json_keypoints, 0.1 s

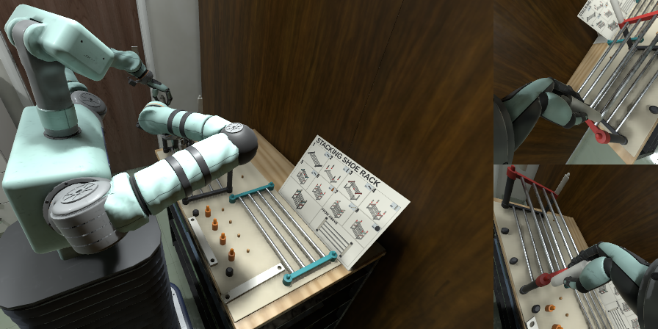R 316 124 265, 2 1 -100, 87 48 2, 14, tips 13 25 104, 20 52 106, 5 52 105. L 341 491 281, 3 -1 -100, -96 28 -3, 14, tips 13 -25 104, 21 -53 106, 5 -51 105. Base. Camera 125 -619 783, 41 69 -60, 88 -47 7
{"right": {"points": [312.7, 122.7, 385.2, 300.7, 115.5, 264.8, 330.5, 132.0, 265.6], "thumb": [12.6, 25.3, 104.1], "index": [20.1, 51.6, 105.6], "middle": [5.5, 52.3, 105.3]}, "left": {"points": [338.1, 492.3, 401.1, 325.1, 495.3, 280.7, 357.4, 485.8, 281.7], "thumb": [12.8, -25.5, 104.2], "index": [20.6, -52.6, 105.6], "middle": [5.1, -50.9, 104.8]}, "base": [0.0, 0.0, 0.000]}

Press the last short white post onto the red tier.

{"right": {"points": [308.2, 132.5, 386.8, 301.5, 129.2, 266.6, 319.1, 139.4, 267.0], "thumb": [15.3, 47.7, 96.0], "index": [17.9, 39.7, 101.4], "middle": [4.9, 41.3, 100.2]}, "left": {"points": [328.7, 522.8, 392.2, 322.5, 524.0, 272.0, 341.8, 518.7, 272.6], "thumb": [15.0, -47.0, 96.3], "index": [18.2, -40.1, 101.4], "middle": [4.3, -41.9, 101.8]}, "base": [0.0, -0.3, 0.000]}
